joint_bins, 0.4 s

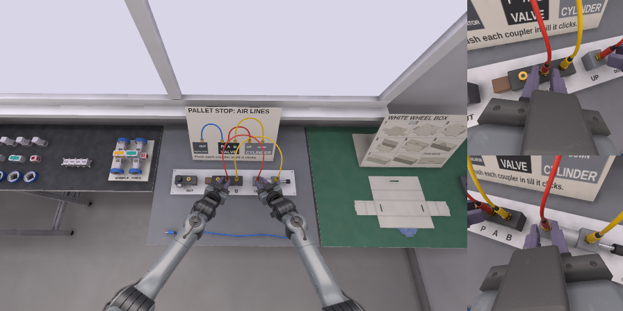R joints -10 5 -13 73 -10 -13 -3, 448 -122 86, 69 32 -65, 42 -91 0, 23. L joints -5 4 -29 69 3 -12 2, 449 41 85, 69 -33 -65, -43 -90 0, 24. Torso joints 763. Base. Head 0 69. Camera 216 0 1020, 36 0 -93, 0 -100 0

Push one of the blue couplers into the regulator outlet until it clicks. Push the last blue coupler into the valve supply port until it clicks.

114 150 130 166 103 81 136 64 112 160 132 175 97 80 132 64 128 128 128 128 128 128
